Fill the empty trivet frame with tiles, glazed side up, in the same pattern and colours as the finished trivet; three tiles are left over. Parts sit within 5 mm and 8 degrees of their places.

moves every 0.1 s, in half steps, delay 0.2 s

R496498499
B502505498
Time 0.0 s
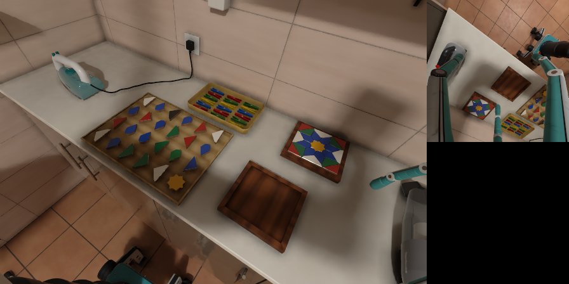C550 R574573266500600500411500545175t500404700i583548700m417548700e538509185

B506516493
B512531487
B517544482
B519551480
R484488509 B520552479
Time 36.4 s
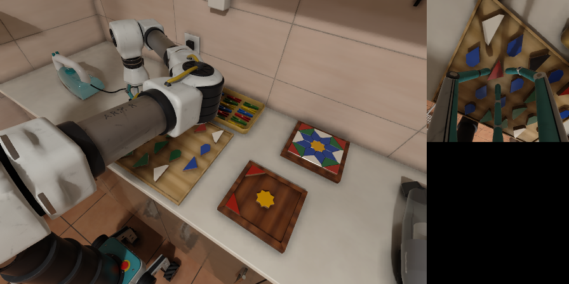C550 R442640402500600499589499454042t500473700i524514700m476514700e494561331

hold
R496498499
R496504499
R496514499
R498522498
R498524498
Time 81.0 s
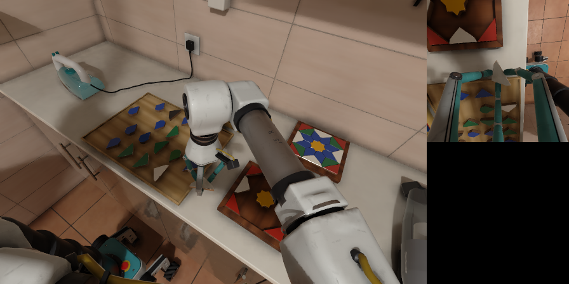C550 R506633320499600500405499468029t500480699i519511699m483510699e530552235

R608504435500540498500
R603508440500538498500
R594512447500534498500
R573516457500526498500
R555514466500520500500
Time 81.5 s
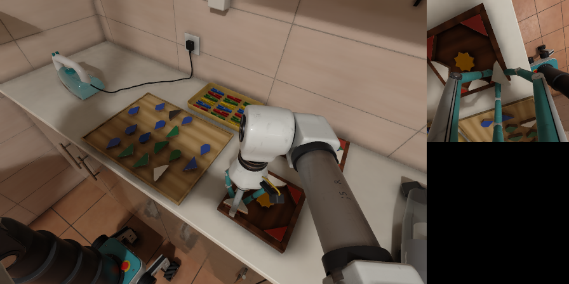C550 R531635305500600500400500499029t500480699i519511699m483510699e526548218

R535512478500514500500
R521508488
R507504495500504498500
hold
hold
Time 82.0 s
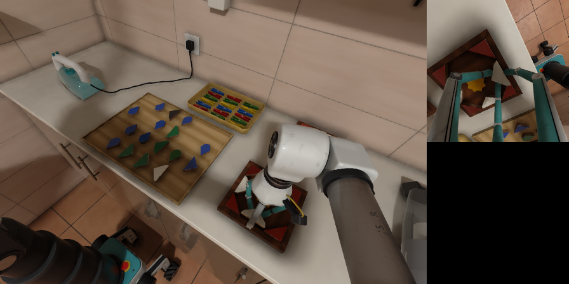C550 R538638301500600500400500507029t500480699i519511699m483510699e524547215

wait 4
R496494501
hold
hold
hold
R498504500
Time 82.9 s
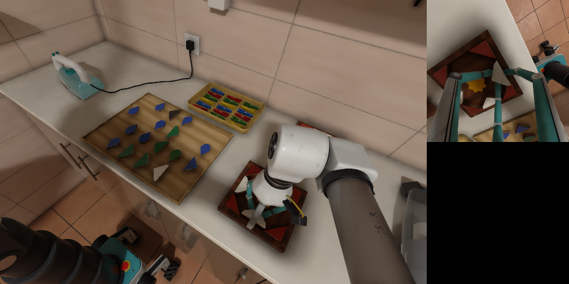C550 R538637301500600500400500507029t500480699i519511699m483510699e524547215

R498512500
R498518500
R498516500
R498514500
R496510499
R496506499
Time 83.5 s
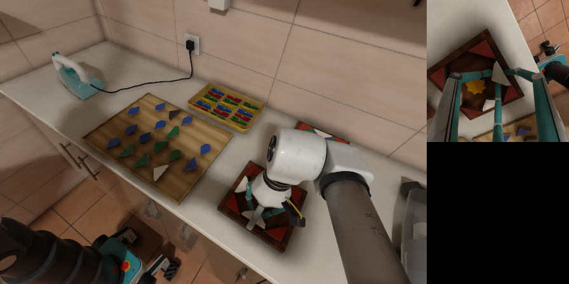C550 R539641301500600500400500507029t500480699i519511699m483510699e524548216

R496502499
hold
hold
hold
Rt500502500i496498499m503498499
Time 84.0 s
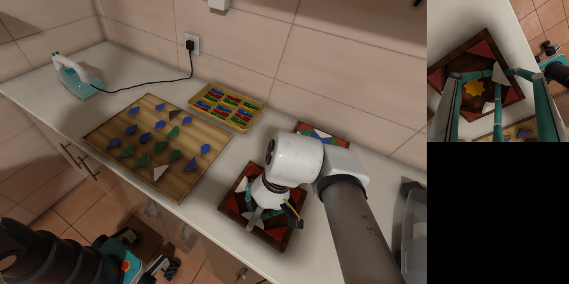C550 R538642301500600500400500507029t500480699i519511699m483510699e524548216

Rt500501500i500500501m500500501
R498494500t500499500i501500500m499501500
R498490500t500498500i502501500m499501500
R496480499i502501499m498501499
R494468501500498500500t500497500i502501500m498501500
R484462507500492500500t500495500i503502500m495503500
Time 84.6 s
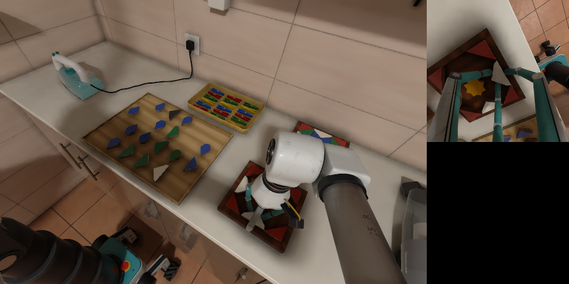C550 R539641301500600500400500507033t500478700i521512699m481511700e524548215

R471460513500484500500t500495500
R451466523500470500500i502501500m496502500
R433472532500458500500
R416478543500448500500
R405484549498442500500e518510542
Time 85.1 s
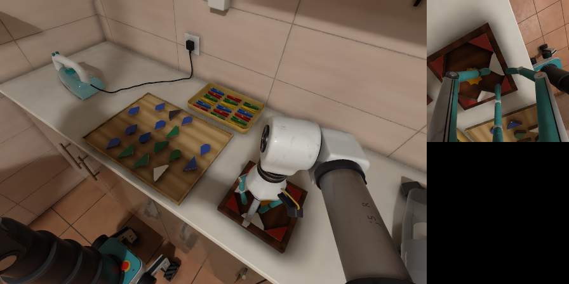C550 R531634305500600501400500492043t500472700i524514700m476514700e525547217

R399490552498436502500e521512553
R397494552500434500500e519512561
R395498551500434500500e519516563
R395500551500436500500e519516571
R395500549500436502500
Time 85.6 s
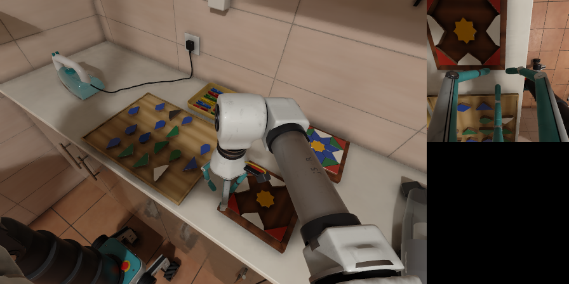C550 R508632317500600500418500443043t500472700i524514700m476514700e529550230

R397500548500436502500
R399498548500436500500
R397498550500434500500
R397500550500434500500
R397506550500436500500
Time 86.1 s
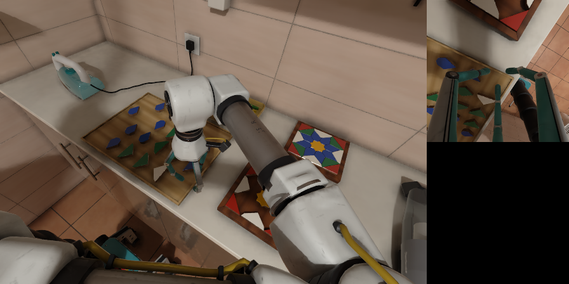C550 R488632326500600500450500413043t500472700i524514700m476514700e532555251

R404514545500440500500
R413522540500446500500
R429526533500456502500
R445526524502468502500e487514548
R464522516502480500500
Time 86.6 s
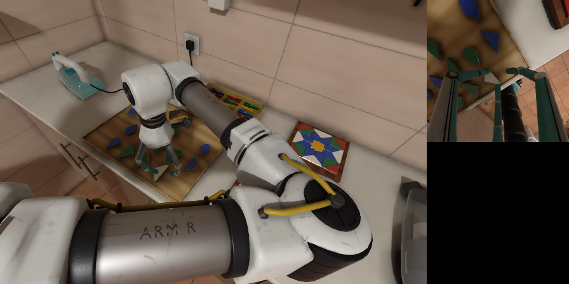C550 R468636336500600499493499400043t500472700i524514700m476514700e530561274

R478516508502488500500
hold
hold
hold
R496498499500500500500
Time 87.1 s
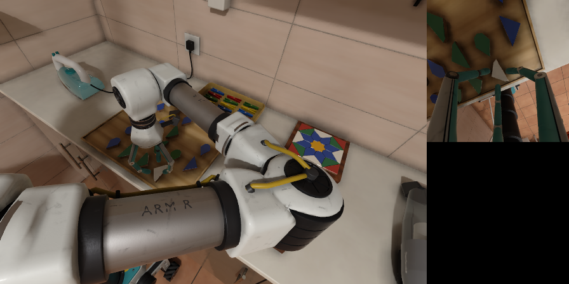C550 R464640338500600500503500400043t500472700i524514700m476514700e528562278

hold
R496500499
R498508500
R498518500
R496524499
R496524499t500503500i498498500m503498500
R496520499t500505500i496497500m504497500
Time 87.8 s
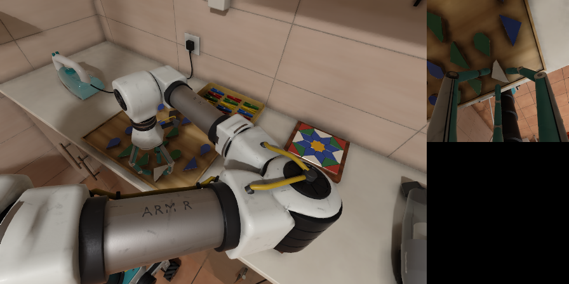C550 R464643338499600500503500400043t500472700i524514700m476514700e528564278

R498516500t500505500i496497500m504497500
Rt500505500i495498500m505498500
Rt500505500i495498500m505498500
Rt500505500i495498500m505498500
Rt500503499i497498499m503498499
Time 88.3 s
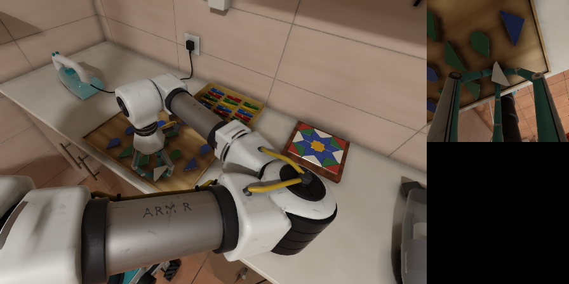C550 R464646338500600500503500400030t500479700i519511700m481511700e528565278

Rt500505498i493495497m507496497
hold
hold
R496482499
R500466500
R511450496
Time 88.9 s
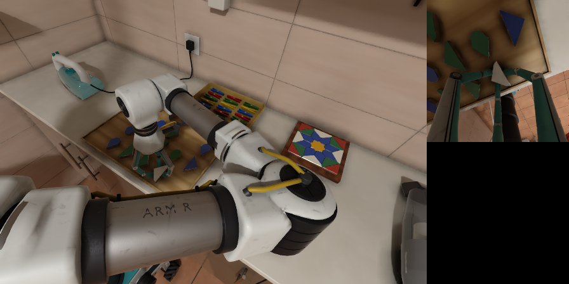C550 R464645338500600500503500400029t500479699i519510699m482510699e528565278

R527446489
R550448481500502500500
R572456473
R594468467
R607478461498502500500
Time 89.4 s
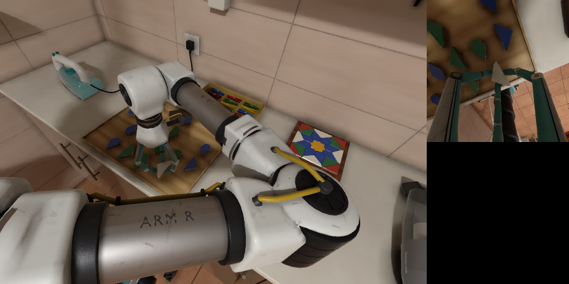C550 R472635336499600500502500400029t500479699i519510699m482510699e531559270

R613486460498504500500
R618492459
R618496459500504498500
R620496460t500504499i493497498m505498499e492472403
R618496459500504498500i494497498m504498499
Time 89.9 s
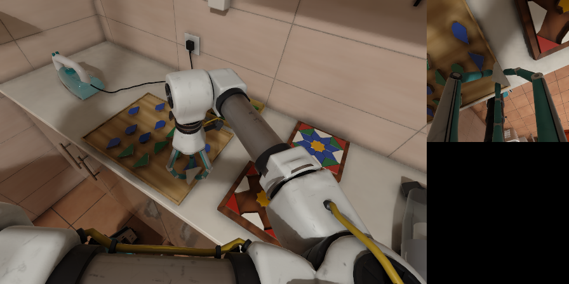C550 R497632328499600499500499400029t500479699i519510699m482510699e532554247

R616494459
R614496459t500503499
R618498459500502498500m505498499
R618498459500504498500
R618498459
